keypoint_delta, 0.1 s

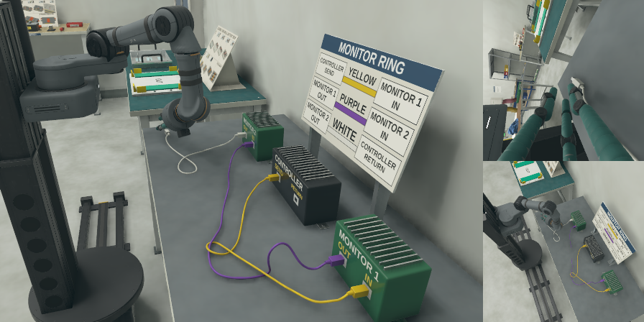R -284 505 1296, -49 47 73, 85 44 29, 28. Base. Camera 560, 0 45 89, 100 0 0

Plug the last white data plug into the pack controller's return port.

R509515515504502503504502501 B500500500
